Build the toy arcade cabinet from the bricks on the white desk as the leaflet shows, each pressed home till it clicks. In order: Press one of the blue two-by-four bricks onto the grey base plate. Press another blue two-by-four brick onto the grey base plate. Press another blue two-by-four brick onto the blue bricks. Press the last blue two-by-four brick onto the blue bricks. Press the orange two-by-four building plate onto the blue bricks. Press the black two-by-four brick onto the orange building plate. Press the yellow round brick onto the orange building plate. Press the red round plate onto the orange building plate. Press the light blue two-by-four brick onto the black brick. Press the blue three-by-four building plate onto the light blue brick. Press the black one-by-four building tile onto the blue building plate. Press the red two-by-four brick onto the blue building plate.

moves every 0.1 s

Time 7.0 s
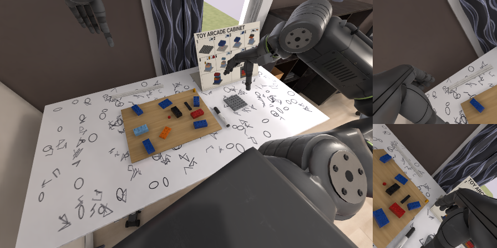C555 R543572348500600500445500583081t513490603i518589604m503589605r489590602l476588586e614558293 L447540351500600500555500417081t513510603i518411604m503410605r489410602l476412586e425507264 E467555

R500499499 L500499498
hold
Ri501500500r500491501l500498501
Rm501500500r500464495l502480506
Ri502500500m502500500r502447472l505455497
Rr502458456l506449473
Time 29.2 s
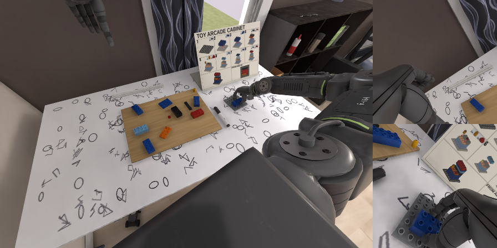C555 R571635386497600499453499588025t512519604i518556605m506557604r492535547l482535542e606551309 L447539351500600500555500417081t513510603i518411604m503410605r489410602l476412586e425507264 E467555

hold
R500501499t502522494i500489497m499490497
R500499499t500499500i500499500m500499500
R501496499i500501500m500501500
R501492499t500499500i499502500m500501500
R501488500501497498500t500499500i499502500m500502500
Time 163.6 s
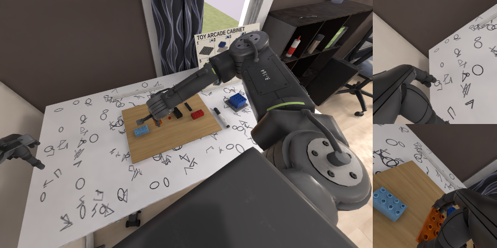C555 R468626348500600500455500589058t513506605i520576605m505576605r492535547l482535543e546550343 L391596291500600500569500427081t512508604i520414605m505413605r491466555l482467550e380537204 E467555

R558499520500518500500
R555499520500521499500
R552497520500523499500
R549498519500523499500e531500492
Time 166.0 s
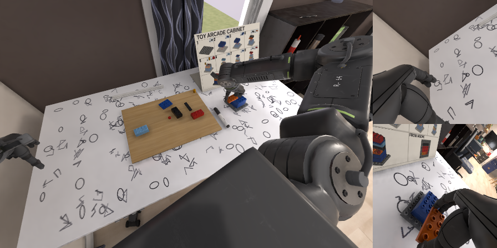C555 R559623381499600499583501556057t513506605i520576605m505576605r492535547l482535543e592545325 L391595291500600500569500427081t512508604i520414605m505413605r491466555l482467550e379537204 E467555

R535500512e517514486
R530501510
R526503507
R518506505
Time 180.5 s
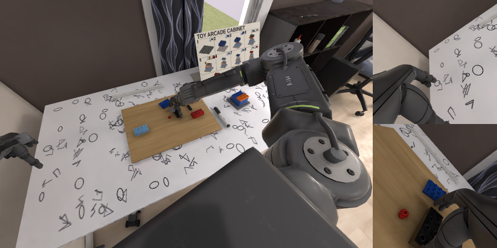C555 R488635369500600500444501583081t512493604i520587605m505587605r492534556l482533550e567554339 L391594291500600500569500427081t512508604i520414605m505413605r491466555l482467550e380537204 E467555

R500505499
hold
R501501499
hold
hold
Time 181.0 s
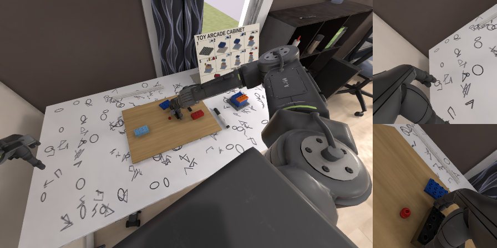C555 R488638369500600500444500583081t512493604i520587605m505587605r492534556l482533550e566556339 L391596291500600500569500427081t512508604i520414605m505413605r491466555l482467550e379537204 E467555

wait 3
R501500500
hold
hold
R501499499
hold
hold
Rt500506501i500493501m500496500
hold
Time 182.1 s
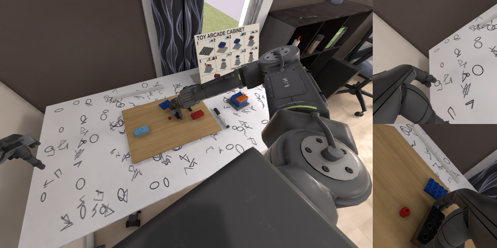C555 R488638369500600500444500583075t512496605i520583606m505585605r492534556l482533550e566556339 L391596291500600500569500427081t512508604i520414605m505413605r491466555l482467550e379537204 E467555

Rt500505500m500496500
Rt500503500i500497500m500495500
Rt500502500i500497500
Rt500503500i500497500m500495500
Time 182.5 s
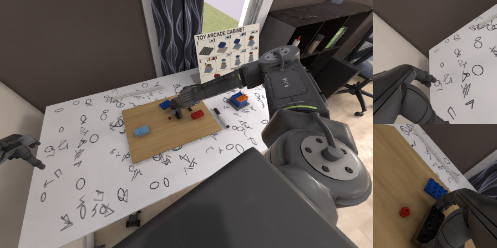C555 R488638369500600500444500583066t513500605i520578606m505579605r492534556l482533550e566556339 L391596291500600500569500427081t512508604i520414605m505413605r491466555l482467550e379537204 E467555

Ri500497500m500495500
Rt500503500i500497500m500495500
Rt500500499i500497500m500495500
Rt500499500i500502500m500500499
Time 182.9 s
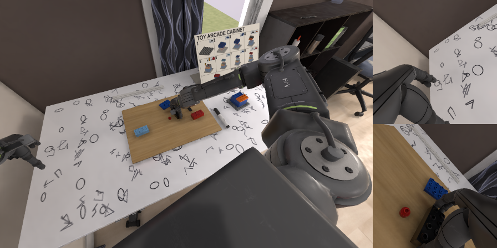C555 R488638369500600500444500583062t513501604i520575606m505575605r492534556l482533550e566556339 L391596291500600500569500427081t512508604i520414605m505413605r491466555l482467550e379537204 E467555

Rt501516500i499495500m500493499r500500499l500500499
Rt502534497i499485500m500486498r500500497l500500498
Rt503545490i499478498m500479496
Rt502542490m500478495r500500497l501500498
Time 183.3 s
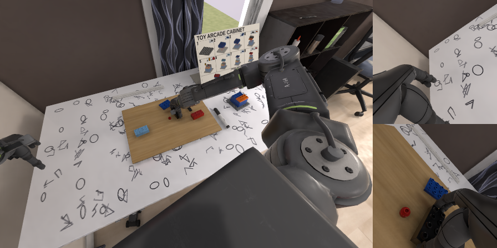C555 R488638369500600500444500583057t513505605i520575606m506575605r492534553l482533548e566556339 L391596291500600500569500427081t512508604i520414605m505413605r491466555l482467550e379537204 E467555

Rt503543489i498477497m499477495l501500498
Rr500500498
Rr500500498l500500498
hold
Rr500500498l500500498
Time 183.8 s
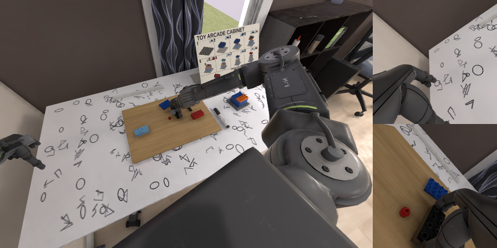C555 R488638369500600500444500583057t513504605i519574606m505574605r492533550l483533545e566556339 L391596291500600500569500427081t512508604i520414605m505413605r491466555l482467550e379537204 E467555

hold
hold
R501495499r499501499l500501499
R502489499
R505481500
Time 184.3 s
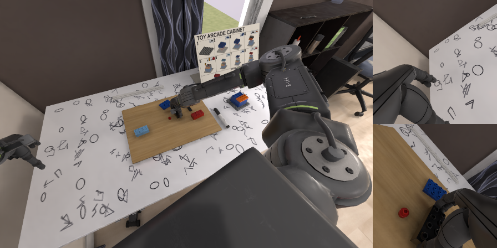C555 R488637369500600500444500583057t513504605i519574606m505574605r491534548l482534544e567556339 L391596291500600500569500427081t512508604i520414605m505413605r491466555l482467550e379537204 E467555

R511475502
R524475506t502543488r500501499l500501499
R537479510500501500500
R548486514500504500500
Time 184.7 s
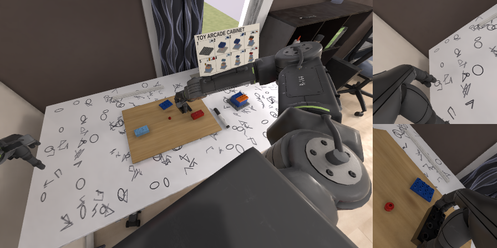C555 R496629371500600500444500583057t512504605i519574606m505574605r491535547l482535543e574552336 L391596291500600500569500427081t512508604i520414605m505413605r491466555l482467550e379537204 E467555

R552491516500508500500
R549494515500514500500
R542495514500519500500
R535497512500522500500
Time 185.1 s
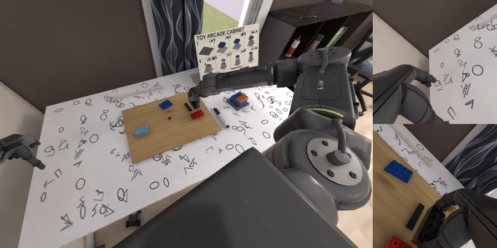C555 R512627376500600500458500591057t512504605i519574606m505574605r491535547l482535543e586552330 L391596291500600500569500427081t512508604i520414605m505413605r491466555l482467550e379537204 E467555

R531498510500523500500
R529499509500523500500
R528499507500523500500
R527499507500523500500e504498498
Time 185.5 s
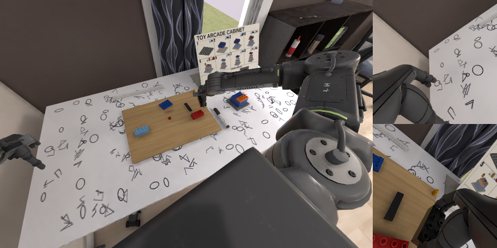C555 R522627380499600499484500599057t512504605i519574606m505574605r491535547l482535543e589552327 L391596291500600500569500427081t512508604i520414605m505413605r491466555l482467550e379537204 E467555

R525498507500523500500
R525497507500523500500
R524497506500523499500
R524497506500523499500
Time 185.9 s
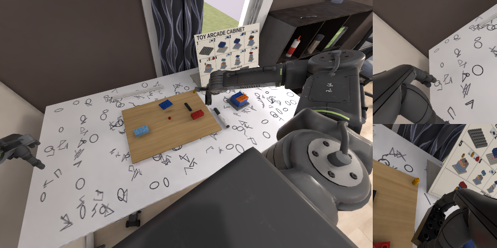C555 R530626382499600499511501599057t512504605i519574606m505574605r491535547l482535543e590552327 L391596291500600500569500427081t512508604i520414605m505413605r491466555l482467550e379537204 E467555

R523496505500523499500
R523497505500523500500
R523497505500523500500
R523498506500523500500
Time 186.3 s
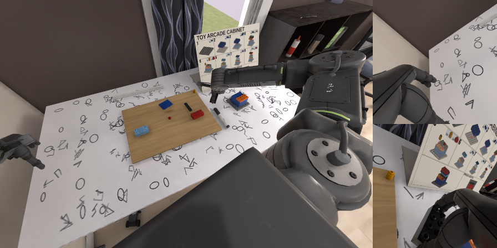C555 R538625384499600500537501593057t512504605i519574606m505574605r491535547l482535543e591552326 L391596291500600500569500427081t512508604i520414605m505413605r491466555l482467550e379537204 E467555

R523497507500523500500
R524497508500523500500
R526497508500523500500
R527496508500523500500
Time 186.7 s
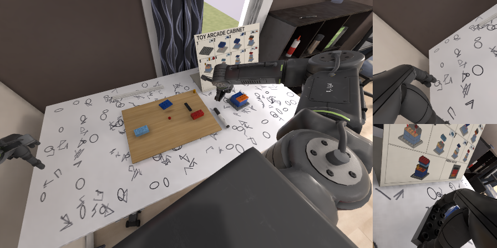C555 R546625387498600500560502580057t512504605i519574606m505574605r491535547l482535543e590552327 L391596291500600500569500427081t512508604i520414605m505413605r491466555l482467550e379537204 E467555

R528496508500523500500e496497503 Le500500500
R530496508500523499500
R533497508500522499500
R534497508500518499500
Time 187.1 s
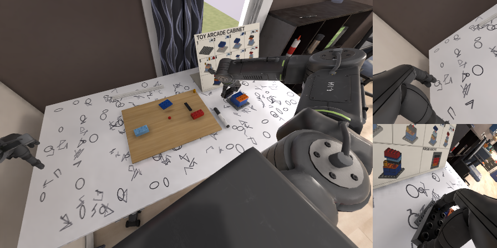C555 R556623390498600500579502562057t512504605i519574606m505574605r491535547l482535543e590551327 L391595291500600500569500427081t512508604i520414605m505413605r491466555l482467550e379537204 E467555

R533499507500512500500
R530500506
R526501506t504543489r500501499
R520504505
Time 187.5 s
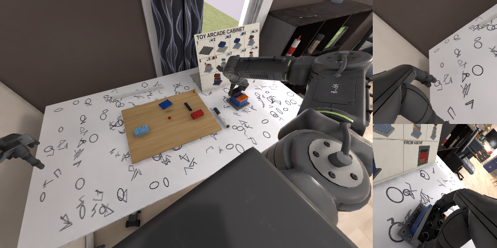C555 R566624393498600500583502556057t512504605i519574606m505574605r492536547l482535543e592551325 L391595291500600500569500427081t512508604i520414605m505413605r491466555l482467550e379537204 E467555

R514506504
R508508502
R504507501
R501505500
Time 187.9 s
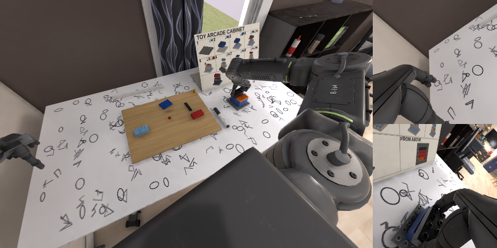C555 R569626394498600500583502556057t512504605i519574606m505574605r492536547l482535543e593552325 L391595291500600500569500427081t512508604i520414605m505413605r491466555l482467550e379537204 E467555

hold
hold
R500499499
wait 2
R505499502501502499500
R509500505501503499500
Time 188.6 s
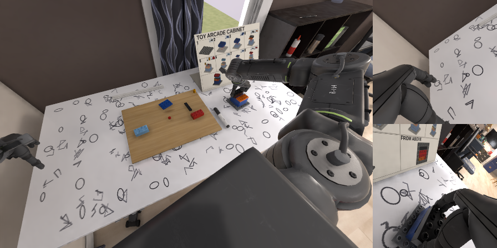C555 R569627394498600500583501555057t512504605i519574606m505574605r492536547l482535543e592552325 L391595291500600500569500427081t512508604i520414605m505413605r491466555l482467550e379537204 E467555

R510500506
R508501505
R505500502
hold
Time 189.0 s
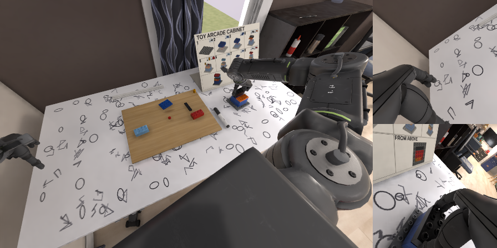C555 R572627396499600501584501554057t512504605i519574606m505574605r492536547l482535543e592552325 L391595291500600500569500427081t512508604i520414605m505413605r491466555l482467550e379537204 E467555

hold
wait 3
R500500498
hold
hold
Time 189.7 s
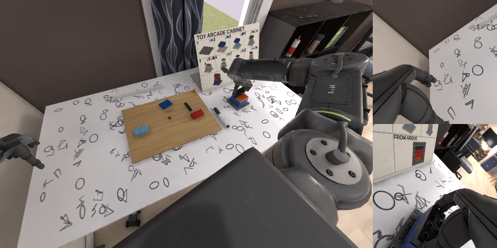C555 R572627396499600501584500553057t512504605i519574606m505574605r492536547l482535543e592552325 L391595291500600500569500427081t512508604i520414605m505413605r491466555l482467550e379537204 E467555

R501499498
hold
R500499498
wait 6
R501499499
R501500499
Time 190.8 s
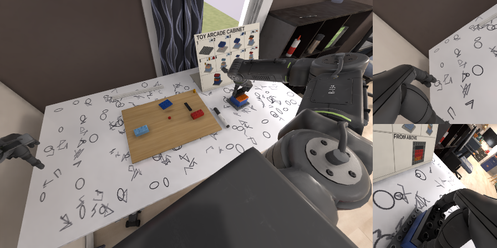C555 R572627396499600501584500554057t512504605i519574606m505574605r492536547l482535543e592553325 L391595291500600500569500427081t512508604i520414605m505413605r491466555l482467550e379537204 E467555

R501501499
R500502499t505543489i499479498
R500503499
R500503499e497498504
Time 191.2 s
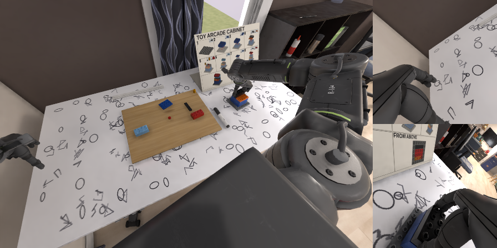C555 R572628396499600501585500553057t512504605i520574606m505574605r492536547l482535543e592553325 L391595291500600500569500427081t512508604i520414605m505413605r491466555l482467550e379537204 E467555

R500505499
hold
hold
hold
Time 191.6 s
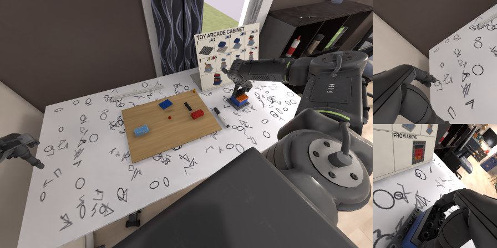C555 R572628396499600501585500553057t512504605i520574606m505574605r492536547l482535543e592552326 L391595291500600500569500427081t512508604i520414605m505413605r491466555l482467550e379537205 E467555

hold
R500503499
R501502499
R500501499
R500501500
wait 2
R500501499t503533494i499484499m500483497
Rt501512500i500494500m500494500
Rt500499500i500501500m500501500
Rt500499500i500501500m500501500
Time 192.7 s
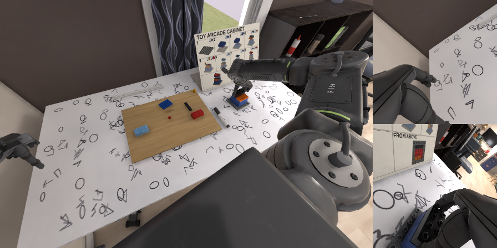C555 R572628396499600501585500553061t512502605i520576605m505576605r492536547l482535543e592552326 L391595291500600500569500427081t512508604i520414605m505413605r491466555l482467550e379537204 E467555

Rt500499500i500502500m500502500
Rt500499500i500502500m500502500
R500499499t500495499i500505500m500505500r500499501l500500501
Rt501490499i500509500m500510500l501498502
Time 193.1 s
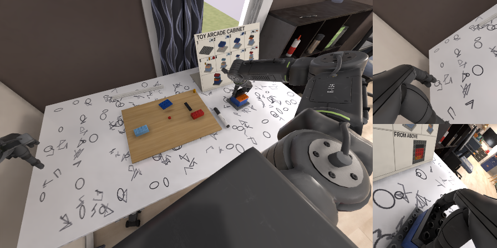C555 R572628396499600501584500553069t512499604i520580606m505580605r492535547l482535543e592552326 L391595291500600500569500427081t512508604i520414605m505413605r491466555l482467550e379537204 E467555

Rt501493500m500507500r500500504l500499504
Rt500498500i500502500m500502500r500499503l500499503
Ri500498500r500499506
R500497499l500500504
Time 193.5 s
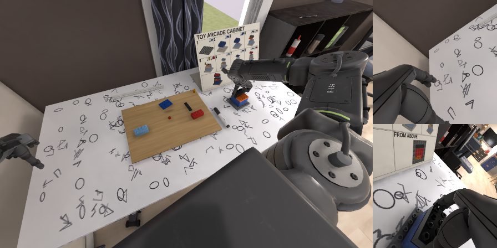C555 R572628396499600501584500553077t512494604i520584606m505584605r492534553l482533547e592552325 L391595291500600500569500427081t512508604i520414605m505413605r491466555l482467550e379537204 E467555

R500494499t500501500r500500504
R500490499
R500486499r500500501
R500484499
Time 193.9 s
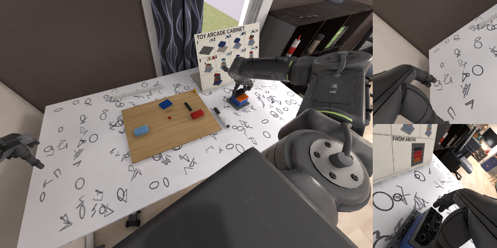C555 R572625396499600501584500554076t513495604i520584605m505584605r492534555l482533550e592551325 L391595291500600500569500427081t512508604i520414605m505413605r491466555l482467550e379537204 E467555

R500484499
R500488499
hold
hold
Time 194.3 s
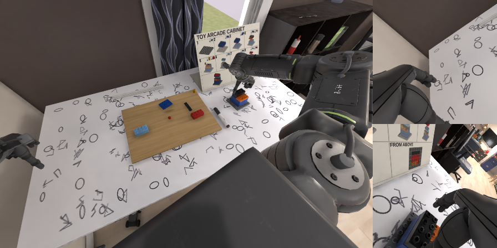C555 R572622396499600501584500554076t513495604i520584605m505584605r492534556l482533550e594551324 L391595291500600500569500427081t512508604i520414605m505413605r491466555l482467550e379537204 E467555

hold
R500499499t500504500i500497500m500497500
R500499499500499500500t500510500i500492500m500492500
Rt500513500i500489500m500488500
R499499499500498499500t500513500i500489500m500488500
R499499498t500513500i500489500m500488500
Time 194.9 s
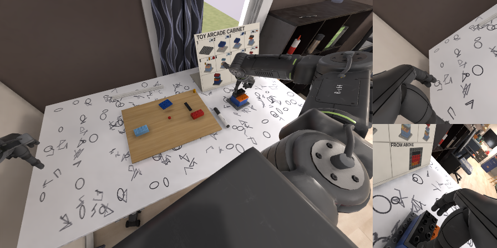C555 R572622396499600501584500554052t513508604i520572606m505572605r492534556l482533550e594551324 L391595291500600500569500427081t512508604i520414605m505413605r491466555l482467550e379537204 E467555

R499498498500498499500t500513500i500489500m500488500
R500498498500498500500t500511500i500488500m500488500
R501498499t500509500i500487500m500488500
R501499499500498500500t500509500i500487500m500488500
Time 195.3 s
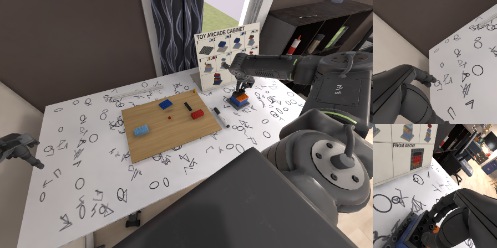C555 R572622396500600501583500556023t513522604i520557606m505557605r492534556l482533550e594551323 L391595291500600500569500427081t512508604i520414605m505413605r491466555l482467550e379537204 E467555

Rt500509500i500493500m500495500
R500499499499498500500t500503500i500495500m500495500
R499499499t500503500
R499500499t501508497i499493498m500494498r500500499
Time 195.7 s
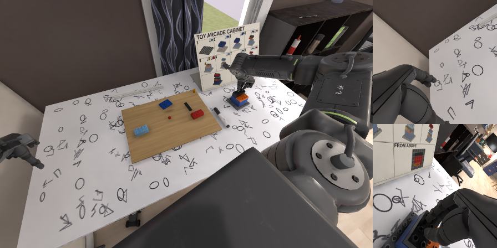C555 R572622396500600500582500558008t513529605i520549606m505549606r492534556l482533550e594551323 L391595291500600500569500427081t512508604i520414605m505413605r491466555l482467550e379537204 E467555

R499502499t500502500i500499500m500499500r500499500
R500503499i500501500r500499500
R500504499r500500501
R501505499
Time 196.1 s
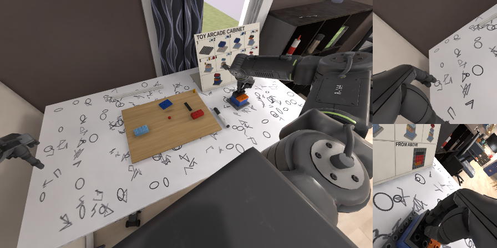C555 R572622396500600500581501558004t513531604i520547605m505548605r492533555l482533550e594551324 L391595291500600500569500427081t512508604i520414605m505413605r491466555l482467550e379537204 E467555

R501507498
R501510498
R500513498m501500500
R500516498
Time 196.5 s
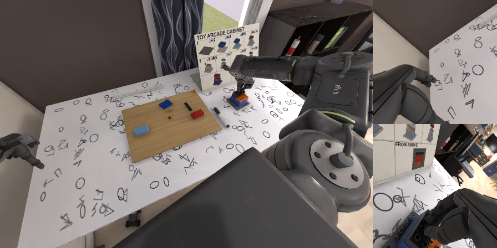C555 R572623397500600501581500558004t513531604i520548605m505548605r492534556l482533550e594551325 L391595291500600500569500427081t512508604i520414605m505413605r491466555l482467550e379537205 E467555

R501517499
R501515498m500501501
hold
hold
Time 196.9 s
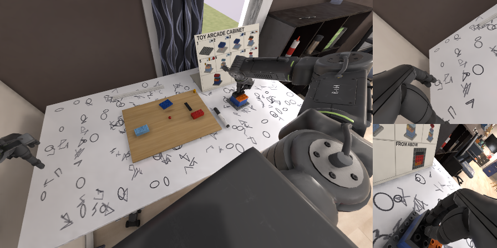C554 R572624397500600501582499558004t512531604i520548605m506547605r492534556l482533550e594552326 L391596292500600500569500427081t512508604i520414605m505413605r491466555l482467550e380537206 E467555

R501511499i501501501m500502501
R501507498
R501503499
R500499499
R500495499
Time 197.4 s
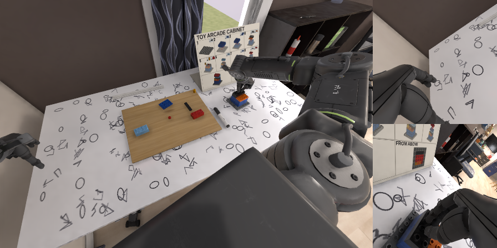C555 R572623396500600500582500558004t513531604i520547605m505548605r492534556l482533550e594551324 L390595291500600500569500427081t512508604i520414605m505413605r491466555l482467550e379537205 E467555

R500491498
R500491498
R500493498m500499500
Ri499499500
